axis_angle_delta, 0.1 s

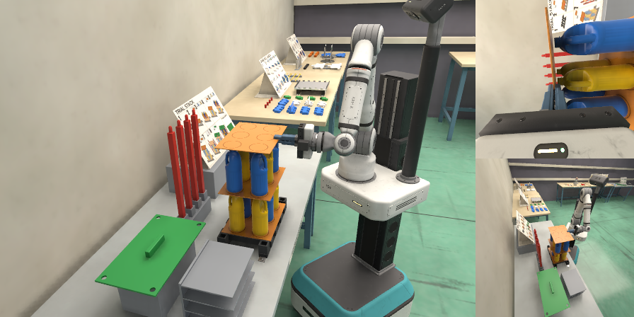R 460 -19 390, 64 -77 0, 0 0 -100, 2. Base. Camera 1151 886 868, -45 -78 -43, -85 52 -5

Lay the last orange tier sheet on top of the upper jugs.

position: 0.1 0.0 -0.3; gripper: 0.0
base: 0.0 0.0 0.0
